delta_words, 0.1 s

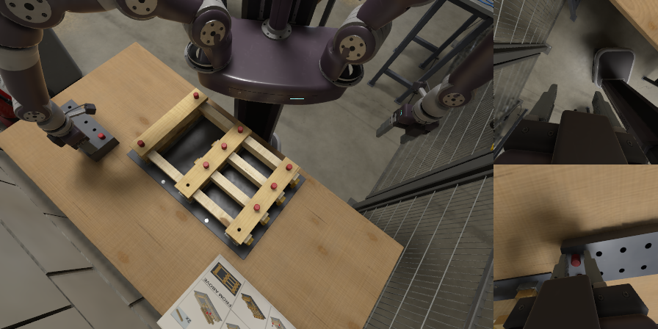R -471 707 319, 0 100 0, -77 0 64, 31. L 510 612 343, 0 100 0, -96 0 27, 69. Base. Camera 768, 7 93 35, 100 -7 0

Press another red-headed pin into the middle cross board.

R near 1 tipaway 0 close 31 L right 0 tipaway 0 B500500500
